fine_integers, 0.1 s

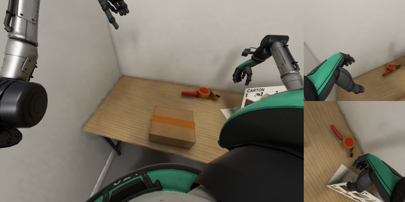R 322 -714 1092, -46 2 -89, 85 -27 -45, 55, tips 15 11 124, 21 82 126, 4 82 125, -13 82 121, -27 84 109. L 587 -116 1393, -6 -50 -86, -74 60 -29, 85, tips 15 3 124, 21 -97 125, 4 -97 125, -12 -97 122, -27 -96 106. Base. Camera 75 -31 1476, 61 -26 -75, -39 -92 0
32168,-71444,109214,-22269,-16763,5279,5545,1513,1148,12425,2114,8210,12575,371,8176,12497,-1262,8248,12142,-2744,8438,10929,58708,-11617,139252,11225,-25639,6492,8496,1514,321,12436,2098,-9664,12532,371,-9686,12528,-1235,-9708,12160,-2722,-9611,10649,0,0,0

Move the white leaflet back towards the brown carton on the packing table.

29880,-74390,109403,-21856,-16544,5868,5573,1470,1127,12402,2111,8224,12575,374,8205,12480,-1259,8261,12144,-2700,8462,10884,58737,-11623,139242,11228,-25639,6483,8464,1518,319,12438,2093,-9675,12530,372,-9703,12528,-1231,-9725,12158,-2754,-9786,10565,-2,-18,0
